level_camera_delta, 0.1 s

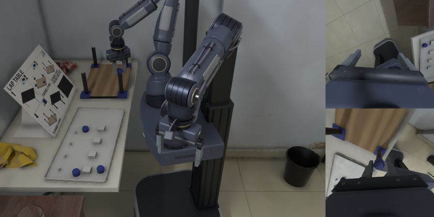R -219 765 1377, 0 100 0, 85 0 52, 37. L 48 650 657, 0 100 0, -89 0 45, 110. Base. Camera 918, 0 59 81, 100 0 0

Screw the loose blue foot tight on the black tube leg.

R500500500500442500500 L500500500 B500500500
